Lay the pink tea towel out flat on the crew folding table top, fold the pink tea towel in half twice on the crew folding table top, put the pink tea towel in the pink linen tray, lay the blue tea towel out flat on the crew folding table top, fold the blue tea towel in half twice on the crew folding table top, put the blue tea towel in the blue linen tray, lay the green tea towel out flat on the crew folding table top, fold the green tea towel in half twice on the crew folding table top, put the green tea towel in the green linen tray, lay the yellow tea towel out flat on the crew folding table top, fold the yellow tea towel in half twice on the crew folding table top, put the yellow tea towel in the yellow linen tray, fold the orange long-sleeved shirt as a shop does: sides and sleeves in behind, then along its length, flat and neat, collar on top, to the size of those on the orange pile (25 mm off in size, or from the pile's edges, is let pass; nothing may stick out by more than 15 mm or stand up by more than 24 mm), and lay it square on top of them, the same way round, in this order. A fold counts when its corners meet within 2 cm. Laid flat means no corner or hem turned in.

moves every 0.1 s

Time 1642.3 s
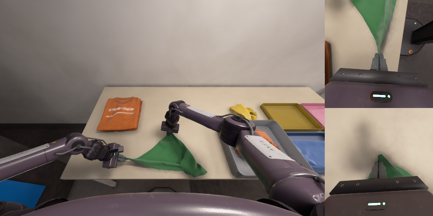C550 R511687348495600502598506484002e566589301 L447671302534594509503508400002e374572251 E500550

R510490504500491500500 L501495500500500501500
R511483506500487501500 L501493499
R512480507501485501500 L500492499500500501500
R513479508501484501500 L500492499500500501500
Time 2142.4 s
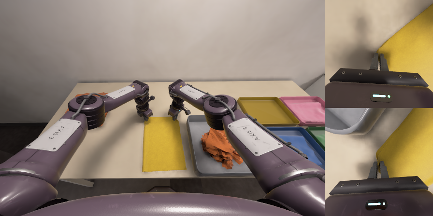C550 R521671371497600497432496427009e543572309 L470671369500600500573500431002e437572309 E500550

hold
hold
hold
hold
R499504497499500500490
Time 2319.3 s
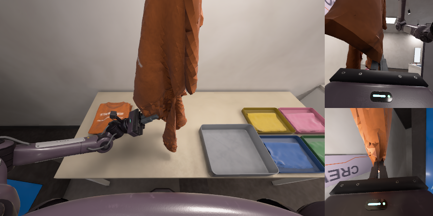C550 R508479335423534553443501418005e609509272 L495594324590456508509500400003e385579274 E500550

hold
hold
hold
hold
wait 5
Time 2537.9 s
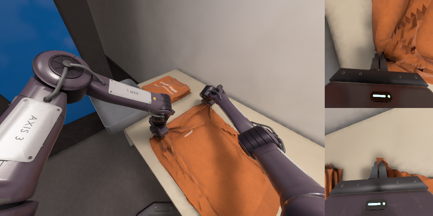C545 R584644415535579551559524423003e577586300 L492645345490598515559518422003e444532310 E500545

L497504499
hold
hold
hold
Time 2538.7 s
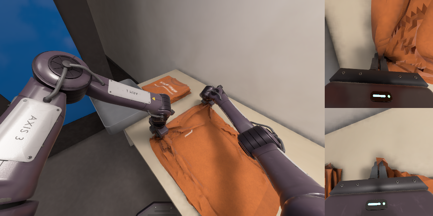C545 R585644415535579551559524423003e577586301 L491645345490598515559518421010e443533310 E500545

hold
R499501501
hold
hold
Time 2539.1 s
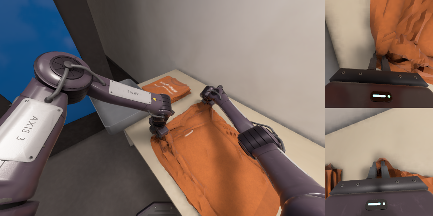C545 R585644415535579551559524423012e577586301 L491646345489598514560518422012e444533310 E500545

hold
hold
hold
hold
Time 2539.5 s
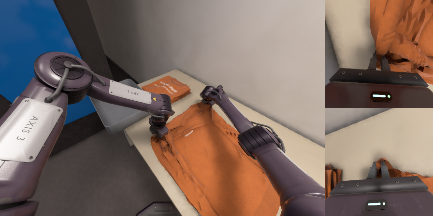C545 R585644415535579551559524423012e577586301 L491646345489598514560518422012e444533310 E500545

hold
hold
hold
hold
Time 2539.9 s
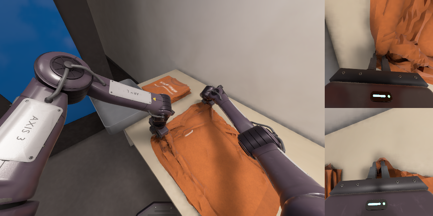C545 R585644415535579551559524423012e577586301 L491646345489598514560518422012e444533310 E500545

hold
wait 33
R499501501500500500511 L499501500500500500511
hold
hold
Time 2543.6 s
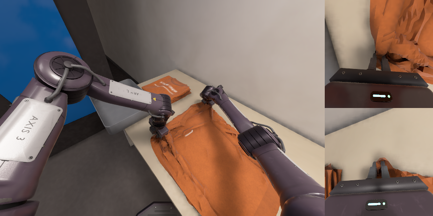C545 R585644415535579551559525423012e577586301 L491645345489598514560518422012e444533310 E500545

L499502501
hold
hold
R500502500500500500512 L499501501500500500511
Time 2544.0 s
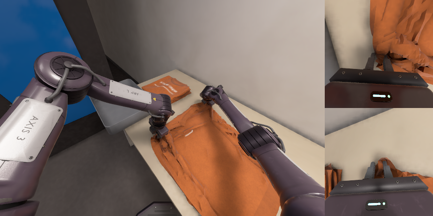C545 R585644415535579551559525423029e577586301 L491646345489598514560518422029e444533310 E500545

hold
hold
R499502501 L499502500
hold
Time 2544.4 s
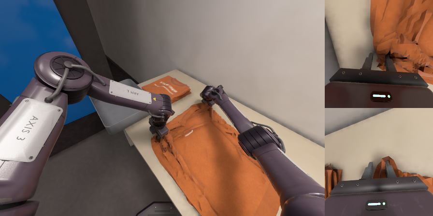C545 R585644415535579551559525423034e577586301 L491646345489598514560518422034e444533310 E500545

hold
hold
hold
L499502501
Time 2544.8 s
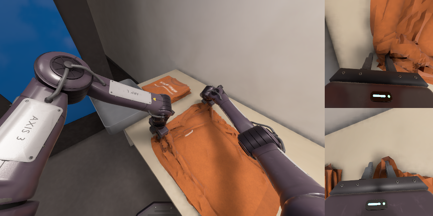C545 R585644415535579551559525423034e577586301 L491646345489598514560518422033e444533310 E500545

L500503502
hold
L500502502
hold
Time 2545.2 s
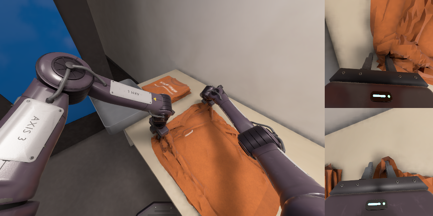C545 R585644415535579551559525423034e577586301 L492646345489598514560518422034e444533310 E500545

hold
hold
hold
R498498501 L498499501
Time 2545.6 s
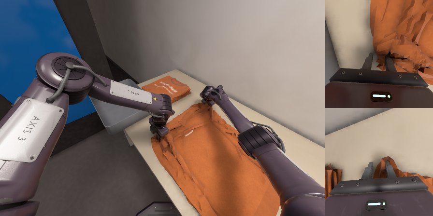C545 R585644415535579551559525423034e577586301 L492646345489598514560518422034e444533310 E500545

R497494500 L497494502
R494486499 L496486505
R491479498 L495479507
R489474496 L497476506
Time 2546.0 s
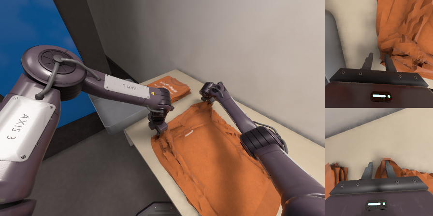C545 R582636414535578551559525423035e578586300 L490638347489598514560518422034e442530309 E500545

R489473494 L499476504
R489473493 L500475503e503482494
R490472493 L500475502
R490472492 L500475502
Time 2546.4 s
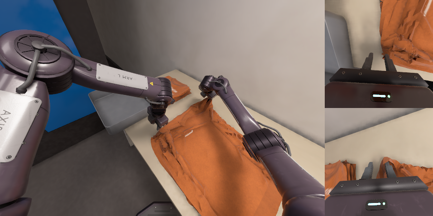C545 R578624411534578552559525423035e580587299 L491627348489598514560518422034e441523307 E500545

R490472492 L500475502
R489473492 L500475503
R489473492 L499475503
R489474493 L499476503e504485492
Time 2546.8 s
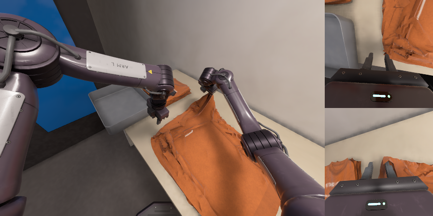C545 R573611407534578552559525423035e579588299 L491615349489598514560518422034e439517304 E500545

R491476494 L499479503e506486492
R493483495 L500486502
R496491498 L500492501
R497497500
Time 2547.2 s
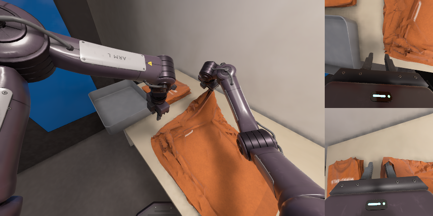C545 R571604405534579551559525423035e576588300 L492609350489598514560518422034e440513302 E500545

hold
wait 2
L499501501
hold
R500502503
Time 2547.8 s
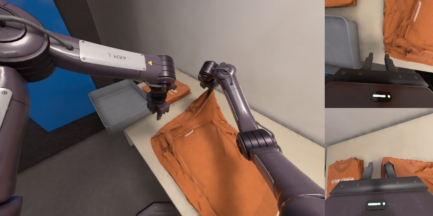C545 R571604405535579551559525423035e575588300 L492609350489598514560518422034e440513302 E500545

R500502504
hold
hold
hold
R499502501
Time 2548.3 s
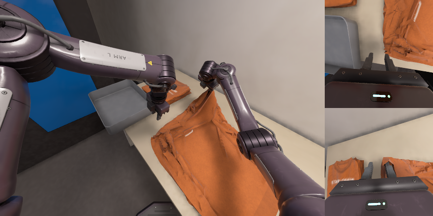C545 R571604406535579551558525423035e575587300 L492609350489598514560518422034e440513302 E500545

hold
R501505503
R502510504499500501500
R506518506499499502500
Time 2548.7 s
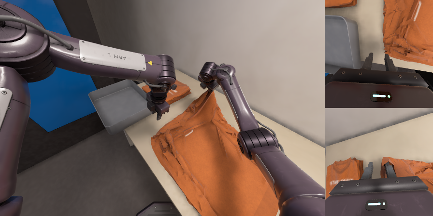C545 R572607407534579551558525423035e576587300 L492609350489598514560518422034e440513302 E500545

R509525509499499503500
R512530510499499504500
R511531511499499504500
R510531510499499503500
